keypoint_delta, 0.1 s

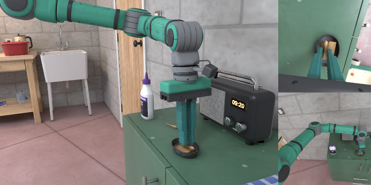R 120 296 585, 3 100 -6, -93 0 -38, 13. Camera 1129, -1 26 97, 100 3 0

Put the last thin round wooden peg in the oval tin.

R501479508495500509496500507
